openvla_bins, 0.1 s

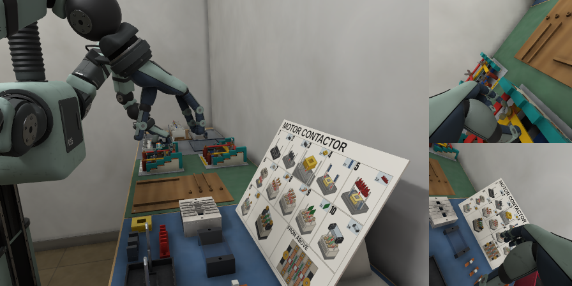R -78 -20 488, 3 97 23, 89 -13 44, 81, tips 13 -10 103, 18 89 104, 3 90 105, -11 90 102. L -219 35 1235, 4 97 23, -98 9 -19, 32, tips 12 -9 104, 12 -69 105, 6 -37 62, -9 -34 55. Base. Camera 394, -4 -97 -23

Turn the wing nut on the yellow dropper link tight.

128 128 128 128 128 128 255 128 128 128 128 128 128 128 128 128 128 128 128 120 129 127 128 128 128 99 128 128 128 128 128 128 128 128 128 128 128 128 128 128 128
